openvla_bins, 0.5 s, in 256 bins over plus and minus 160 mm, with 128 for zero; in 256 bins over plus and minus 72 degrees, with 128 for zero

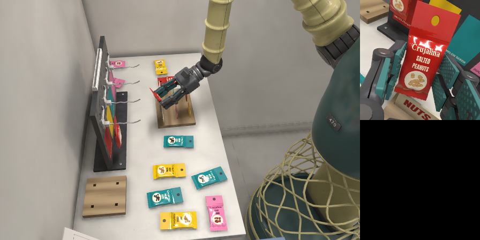R -66 -83 1131, -80 59 5, -48 -71 52, 46. Base. Camera 951, 0 -66 -75

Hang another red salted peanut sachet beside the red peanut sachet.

105 199 73 110 123 175 101 128 128 128
